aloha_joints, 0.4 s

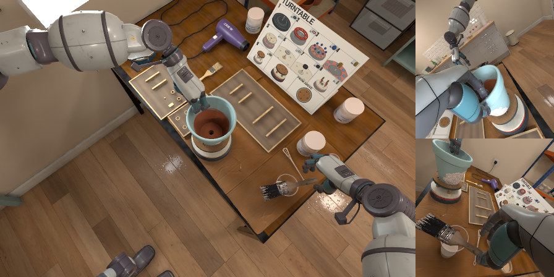R joints 109 37 -112 69 130 -42 -49, 855 -174 934, -3 2 -100, 47 88 0, 39, tips 21 28 154, 34 88 155, 9 88 155. L joints 97 57 -87 85 -55 61 106, 733 270 993, 7 -12 -99, -3 99 -12, 1, tips 21 -47 152, 33 -69 154, 9 -69 153. Torso joints 509. Base. Camera 513 -40 1695, 22 26 -94, 73 -68 -1
[1.699, 0.989, -1.524, 1.487, -0.955, 1.060, 1.847, 0.01, 0.021, -0.047, 0.152, 0.033, -0.069, 0.154, 0.009, -0.069, 0.153, 1.902, 0.640, -1.960, 1.197, 2.267, -0.729, -0.863, 0.33, 0.021, 0.028, 0.154, 0.034, 0.088, 0.155, 0.009, 0.088, 0.155, 0.509, 0.000, 0.000, 0.000]

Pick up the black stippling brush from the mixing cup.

[1.707, 0.991, -1.522, 1.492, -0.958, 1.063, 1.853, 0.00, 0.024, -0.076, 0.140, 0.031, -0.055, 0.148, 0.007, -0.054, 0.146, 1.888, 0.629, -1.986, 1.181, 2.278, -0.688, -0.881, 0.31, 0.021, 0.029, 0.154, 0.034, 0.087, 0.155, 0.009, 0.087, 0.155, 0.507, 0.000, 0.000, 0.000]
